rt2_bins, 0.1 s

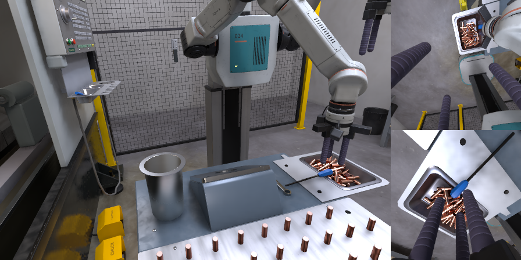R 604 42 767, 0 0 -100, -1 -100 0, 40. L 563 191 1079, 0 0 -100, 0 -100 0, 116. Camera 1092 -512 1137, -90 23 -38, 26 96 -5

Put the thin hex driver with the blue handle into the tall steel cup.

0 129 127 121 128 128 128 161 128 128 128 128 128 128 0
